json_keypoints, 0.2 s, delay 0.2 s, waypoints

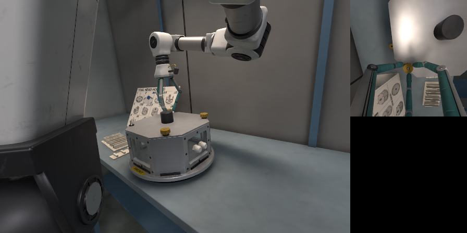R 589 -135 178, 0 0 -100, -19 98 0, 32, tips 0 -24 199, 18 11 199, -19 13 200. Base. Camera -143 -169 328, 97 1 -25, -2 -99 -10
{"arm": {"points": [588.5, -134.8, 298.5, 594.1, -160.5, 178.5, 583.9, -109.1, 178.5], "thumb": [0.0, -23.7, 199.3], "index": [17.8, 11.3, 199.2], "middle": [-19.1, 12.7, 199.6]}, "base": [0.0, 0.0, 0.000]}

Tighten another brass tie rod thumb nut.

{"arm": {"points": [588.5, -136.0, 298.5, 610.5, -152.6, 178.5, 566.8, -118.5, 178.6], "thumb": [0.0, -25.3, 198.9], "index": [20.7, 12.3, 199.2], "middle": [-20.4, 13.4, 199.6]}, "base": [0.2, 0.3, 0.000]}
